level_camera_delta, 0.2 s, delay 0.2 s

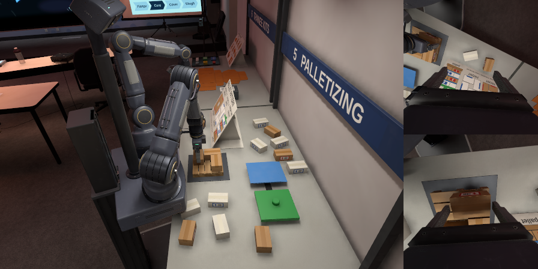R -78 846 1048, 0 100 0, -1 0 100, 101. L -123 592 1290, 0 100 0, -34 0 94, 110. Base. Camera 919, -4 57 82, 100 7 0

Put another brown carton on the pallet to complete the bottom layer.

R535456454500500500500 L506524515500501500472 B500500500
